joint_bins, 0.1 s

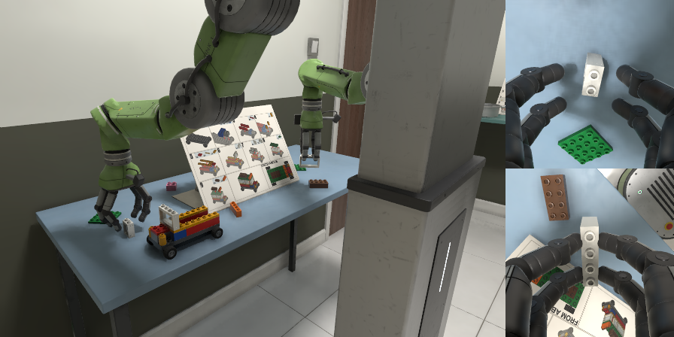R joints 21 -40 45 91 40 -119 -115, 317 -294 127, 0 -1 -100, -69 72 -1, 10, tips 19 -12 146, 18 13 146, -18 13 146, -18 -13 146. L joints 10 -3 24 63 31 -101 -62, 462 262 40, 0 0 -100, -11 99 0, 47, tips 19 31 146, 18 -31 146, -18 -31 147, -18 31 147. Torso joints 834. Base. Camera -284 539 413, 69 -66 -31, -69 -72 0

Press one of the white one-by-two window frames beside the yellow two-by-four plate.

128 128 128 128 128 128 128 0 128 128 128 128 128 128 128 128 128 128 128 128 127 129 128 127 128 128 122 67 128 123 127 128 136 126 128 136 126 128 120 126 128 128 128 128
